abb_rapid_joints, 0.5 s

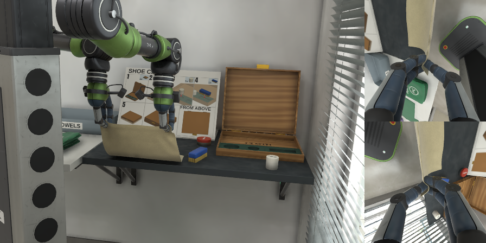R joints -18 -32 114 -4 -94 -15, 273 -150 142, 39 24 -89, 75 48 46, 0, tips 0 -2 145, 12 5 147, -12 5 147. L joints -77 -23 109 12 -81 109, 164 16 143, 38 24 -89, -75 -49 -45, 0, tips 0 5 146, 12 -5 148, -12 -4 147. Torso joints 833. Base. Camera -543 -957 429, 72 66 -23, 68 -73 3
T_ROB_R: MoveAbsJ [-17.9,-32.1,114.2,-3.7,-94.4,-14.8], vmax, fine, tool0;
T_ROB_R: g_MoveTo 0.0;
T_ROB_R: Set_thumb [0.0,-2.5,145.0];
T_ROB_R: Set_index [11.5,5.3,147.2];
T_ROB_R: Set_middle [-11.5,4.9,147.0];
T_ROB_L: MoveAbsJ [-77.2,-22.5,108.8,12.3,-81.4,108.9], vmax, fine, tool0;
T_ROB_L: g_MoveTo 0.0;
T_ROB_L: Set_thumb [0.0,4.9,146.0];
T_ROB_L: Set_index [11.5,-5.0,147.8];
T_ROB_L: Set_middle [-11.5,-3.9,147.4];
Set_torso [833.2];
Set_base [0.0,0.0,0.0];

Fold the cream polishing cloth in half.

T_ROB_R: MoveAbsJ [-22.4,-15.7,93.6,-4.2,-100.6,-10.4], vmax, fine, tool0;
T_ROB_R: Set_thumb [0.0,23.0,128.0];
T_ROB_R: Set_index [11.5,-16.9,134.9];
T_ROB_R: Set_middle [-11.5,-17.0,135.0];
T_ROB_L: MoveAbsJ [-51.5,-21.6,98.1,23.5,-79.4,79.5], vmax, fine, tool0;
T_ROB_L: Set_thumb [0.0,-22.6,128.9];
T_ROB_L: Set_index [11.5,18.5,135.3];
T_ROB_L: Set_middle [-11.5,18.6,135.3];
Set_base [0.1,-0.1,0.0];
